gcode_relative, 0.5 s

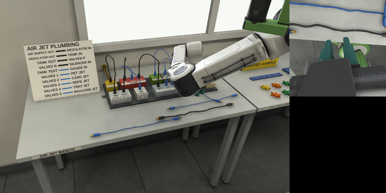R 617 -174 101, -27 12 -95, -40 -92 1, 24. Base. Camera 419 825 755, 37 -73 -57, -88 -47 2

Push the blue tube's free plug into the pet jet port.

G91 G1 X-49.6 Y-88.2 Z-20.8 A9.5 B22.3 C24.6 S28.5
